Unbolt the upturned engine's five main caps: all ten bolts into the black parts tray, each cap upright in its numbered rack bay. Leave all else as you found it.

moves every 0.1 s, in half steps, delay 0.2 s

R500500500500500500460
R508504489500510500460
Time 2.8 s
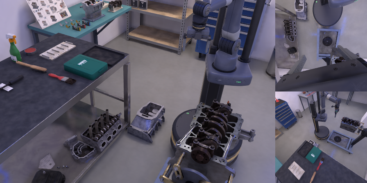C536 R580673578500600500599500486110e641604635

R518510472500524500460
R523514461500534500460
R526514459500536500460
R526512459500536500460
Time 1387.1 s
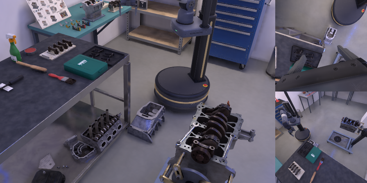C536 R488695762500600500600500509110e560631806

B475531493
B481524495
B487516496
B494508498
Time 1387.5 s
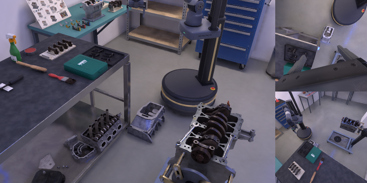C536 R501695754500600500600500507110e574631797

B498503499
B499504499
B497507499
B495511498
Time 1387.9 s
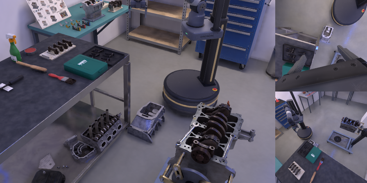C536 R502695754500600500600500506110e576631795

B493515497
B492519496
B491523496
B489527495
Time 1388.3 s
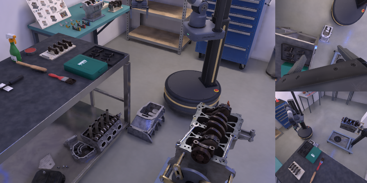C536 R506695749500600500600500505110e580631790

B488530495
B486533494
B485537493
B484540492
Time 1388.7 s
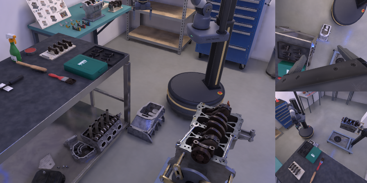C536 R513695740500600500600500504110e587631780

B482543492
B481545492
B480549491
B479552490
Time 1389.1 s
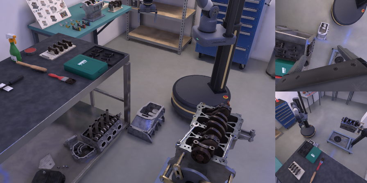C536 R524695726500600500600500501110e598631766

B478554490
B476557489
B476558490
B475561489
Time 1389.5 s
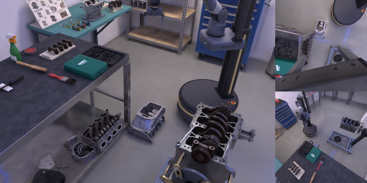C536 R535695711500600500600500498110e611631747

B474563488
B474564488
B473567488
B473567488
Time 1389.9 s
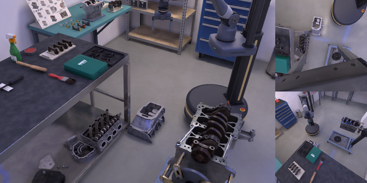C536 R548695692500600500600500495110e626631725

B472569487
B472568487
B472569487
B471571487
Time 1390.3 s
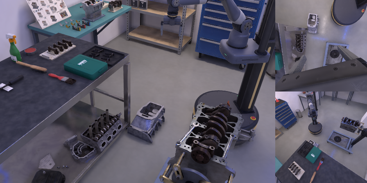C536 R561695670500600500600500491110e640631700

B471570487
B472570487
B471571487
B472569487
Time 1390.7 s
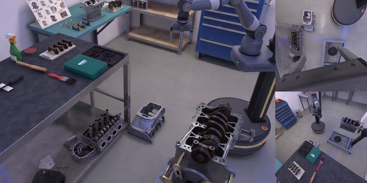C536 R575695647500600500599500487110e655631674

B471570487
B472569488
B472568488
B473567487
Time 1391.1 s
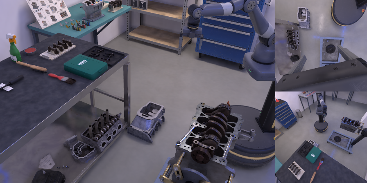C536 R587695623500600500599500483110e668631647

B474565488
B474564488
B475562489
B475561489
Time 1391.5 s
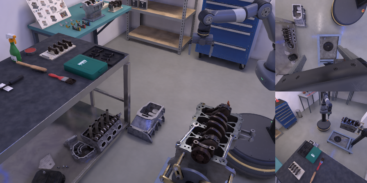C536 R597695601500600500598500480110e679631622

B477557489
B478555489
B478553490
B479549491
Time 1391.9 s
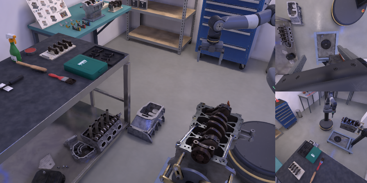C536 R606695581500600500597500476110e689631599

B480547491
B482544492
B483542493
B484538493
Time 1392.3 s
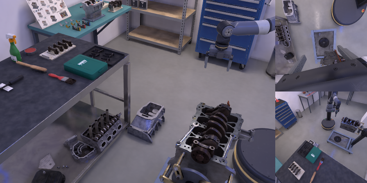C536 R613695564500600500597500474110e696631580

B486535493
B487531494
B489528495
B490524496
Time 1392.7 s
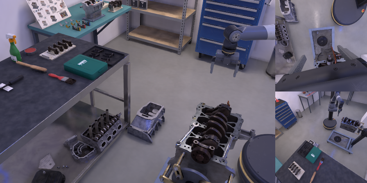C536 R617695551500600500596500472110e701631566

B491520496
B493517497
B495513498
B496509498
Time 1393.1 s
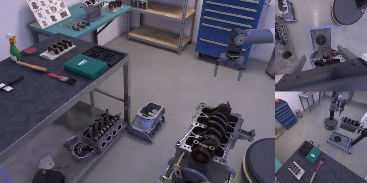C536 R620695544500600500596500471110e704631557

B497505499
hold
hold
hold
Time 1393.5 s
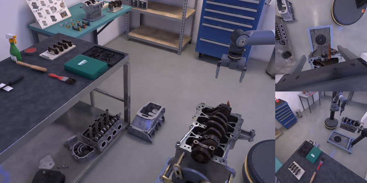C536 R621695541500600500596500471110e705631555

B500502500
B499510498
B499523495
B499537493
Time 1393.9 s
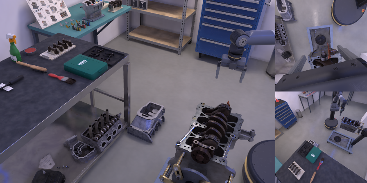C536 R621695541500600500595500470110e705631553

B498548491
B498556489
B498560488
B498560488
